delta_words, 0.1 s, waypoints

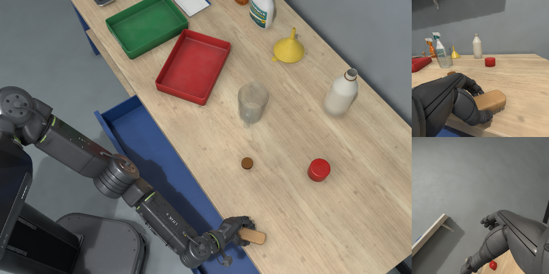R -85 815 48, 38 -11 92, 93 0 -38, 81, tips 13 -10 103, 18 89 104, 3 89 105, -11 90 102, -24 88 86. L 92 1231 260, 63 77 -8, -33 17 -93, 31, tips 14 -16 104, 17 -60 105, 3 -59 105, -11 -56 102, -23 -74 92. Camera 2159, -3 90 43, 100 3 0

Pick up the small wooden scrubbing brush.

R right 0 tipaway 0 L right 8 up 34 away 31 tipright 1 close 14t502476493i500514496m500506498r500503499l500501500
